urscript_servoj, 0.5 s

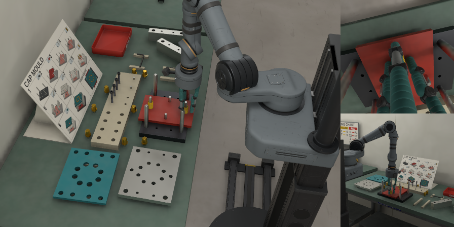R joints -14 68 51 131 3 -1 94, 371 -180 59, 0 1 -100, -50 86 1, 32. Torso joints 875. Base. Camera 278 1133 1304, 8 -71 -70, -99 -15 4
servoj([-0.2494, 1.1891, 0.8829, 2.2877, 0.0512, -0.0256, 1.6376])
rq_move(190)
set_torso([0.875])
set_base([0.000, 0.000, 0.0000])

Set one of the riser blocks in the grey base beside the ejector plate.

servoj([-0.2832, 1.2307, 0.7972, 2.2933, -0.0062, 0.0659, 1.6406])
set_torso([0.876])
set_base([0.000, 0.000, 0.0002])
